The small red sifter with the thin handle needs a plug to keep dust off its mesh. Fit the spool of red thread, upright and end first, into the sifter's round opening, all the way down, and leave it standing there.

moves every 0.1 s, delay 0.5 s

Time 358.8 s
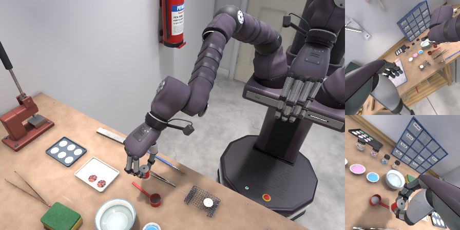C542 R477654361494600498427494432010t515527640i524552641m506552640r490536558l477536552e545582462 L574604381500600500554500584114t515524637i521391641m504391641r487390636l472389618e682546423

R507511492
R505509495
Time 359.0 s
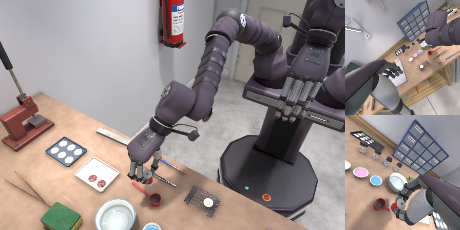C542 R479655357493600497427493432010t515527640i524552641m506552640r490536558l477536552e547584459 L574604381500600500554500584114t515524637i521391641m504391641r487390636l472389618e682546423

R503507498
R502503500
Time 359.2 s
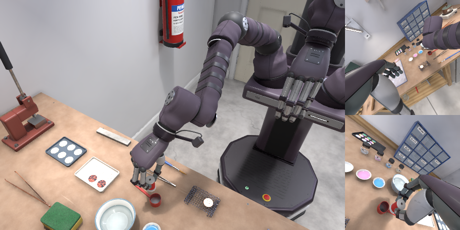C542 R482657353492600496427492432010t515527640i524552641m506552640r490536558l477536552e548587455 L574604381500600500554500584114t515524637i521391641m504391641r487390636l472389618e682546423

R501501500
R501500500
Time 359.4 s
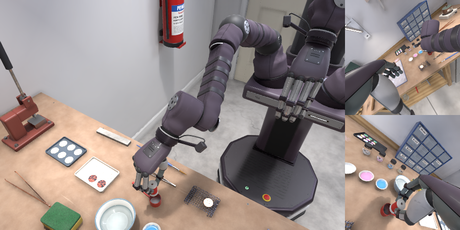C542 R483659351492600496427492432010t515527640i524552641m506552640r490536558l477536552e549587454 L574604381500600500554500584114t515524637i521391641m504391641r487390636l472389618e682546423

hold
hold
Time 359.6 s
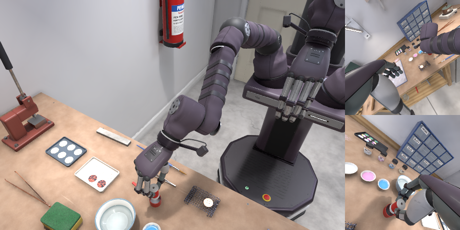C542 R484661350492600496427492432010t515527640i524552641m506552640r490536558l477536552e549589453 L574604381500600500554500584114t515524637i521391641m504391641r487390636l472389618e682546423

hold
R501500502
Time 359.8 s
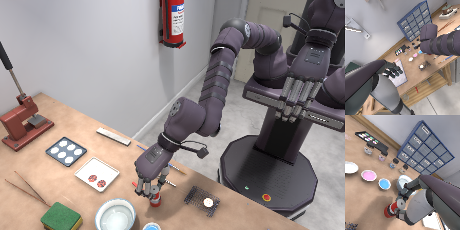C542 R484662350492600496427491432010t515527640i524552641m506552640r490536558l477536552e549589453 L574604381500600500554500584114t515524637i521391641m504391641r487390636l472389618e682546423

R502501502
R502502503
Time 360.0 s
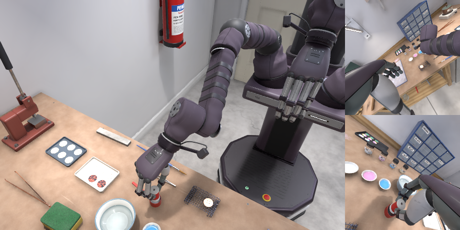C542 R484662349492600496427491432010t515527640i524552641m506552640r490536558l477536552e549589452 L574604381500600500554500584114t515524637i521391641m504391641r487390636l472389618e682546423

R502502502
R501503502t502509498i498493497m500497499
R501504501
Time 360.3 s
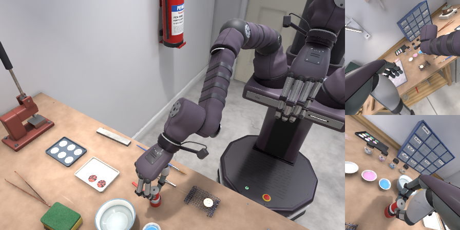C542 R484662349492600496427491432010t515527640i524552641m506552640r490536558l477536552e549589452 L574604381500600500554500584114t515524637i521391641m504391641r487390636l472389618e682546423

R501505501
R501504501
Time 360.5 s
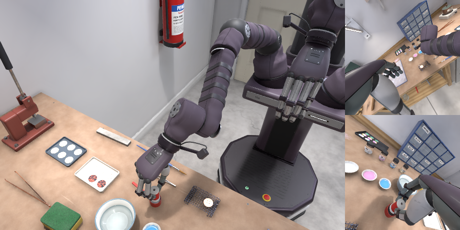C542 R484662350492600496427491432010t515527640i524552641m506552640r490536558l477536552e549589452 L574604381500600500554500584114t515524637i521391641m504391641r487390636l472389618e682546423

hold
hold
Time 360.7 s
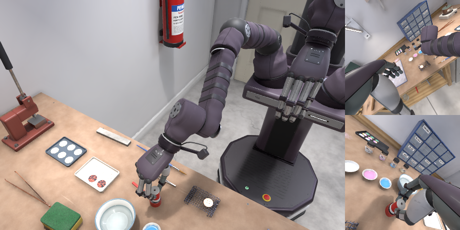C542 R484663350492600496427491432010t515527640i524552641m506552640r490536558l477536552e549589453 L574604381500600500554500584114t515524637i521391641m504391641r487390636l472389618e682546423

hold
R501500501
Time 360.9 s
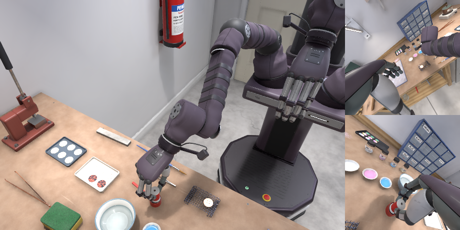C542 R484664350492600496427491432010t515527640i524552641m506552640r490536558l477536552e549589452 L574604381500600500554500584114t515524637i521391641m504391641r487390636l472389618e682546423

R501502501
R501504501
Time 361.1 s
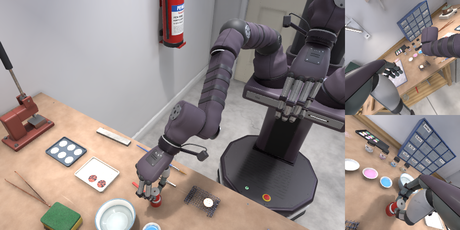C542 R484665350492600496427491432010t515527640i524552641m506552640r490536558l477536552e549589452 L574604381500600500554500584114t515524637i521391641m504391641r487390636l472389618e682546423

R501504501
R501504501
R501504501
R501504501
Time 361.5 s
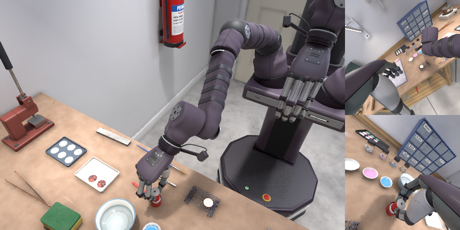C542 R484665350492600496427491432010t515527640i524552641m506552640r490536558l477536552e549589452 L574604381500600500554500584114t515524637i521391641m504391641r487390636l472389618e682546423

R501504501
hold
